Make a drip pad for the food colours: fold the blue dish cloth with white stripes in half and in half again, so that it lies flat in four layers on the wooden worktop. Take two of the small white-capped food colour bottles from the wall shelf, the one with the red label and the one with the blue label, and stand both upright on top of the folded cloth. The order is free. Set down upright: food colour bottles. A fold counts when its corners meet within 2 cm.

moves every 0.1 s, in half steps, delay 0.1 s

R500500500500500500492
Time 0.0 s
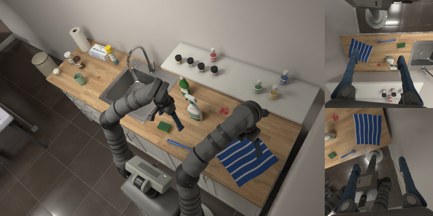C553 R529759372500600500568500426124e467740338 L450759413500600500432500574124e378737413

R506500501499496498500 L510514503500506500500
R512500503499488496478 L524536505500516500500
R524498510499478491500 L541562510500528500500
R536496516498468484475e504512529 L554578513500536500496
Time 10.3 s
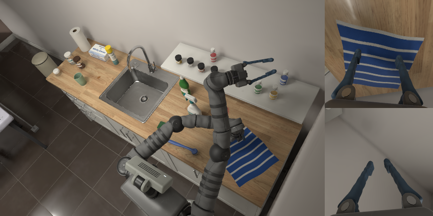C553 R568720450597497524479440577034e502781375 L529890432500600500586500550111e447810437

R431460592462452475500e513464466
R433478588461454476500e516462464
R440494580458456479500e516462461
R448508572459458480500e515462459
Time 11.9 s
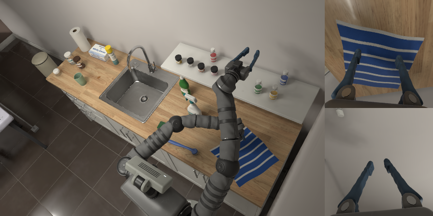C553 R557728475561511578421504561034e508760351 L529890432500600500586500550111e447810437

R505502496498498501500e501496494
hold
hold
hold
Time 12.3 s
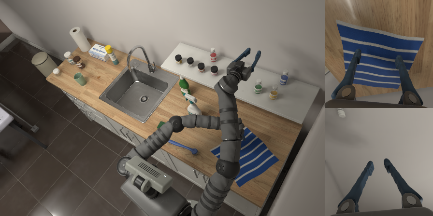C553 R557728475560512579420504561034e508759350 L529890432500600500586500550111e447810437

L500526500
L500550500
L500562500
L500554503
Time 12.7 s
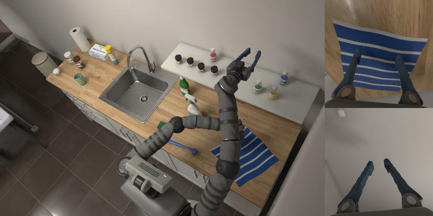C553 R557728475560512579420504561034e508759350 L529897432500600500586500550111e448814438

L488538514
R499504498 L474522529
R492528486497504507500 L463510541
R483556473495510514500 L457510550500500500497
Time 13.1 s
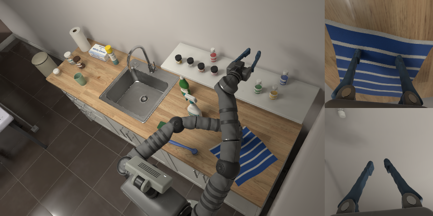C553 R556730474561513578421503561034e509759349 L526901436500600500586500551111e445815442

R474584457494516522500 L454510553500500500508
R467602447490518527500e504474448 L453510554
R463614442489520530500e499474451 L453510554
R462618441489522533500e495476459 L453510554
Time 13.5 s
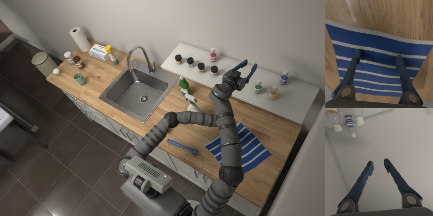C553 R551747465566525571427495569034e510755339 L518901445500600499586500551111e438813450

R462620441489522533500e494480465 L451510555
R461620442487522534500e492482471 L453508554
R461620439487520534500e492484476 L458498548501500502510
R460620440486520532500e490486480 L466484539501502502497
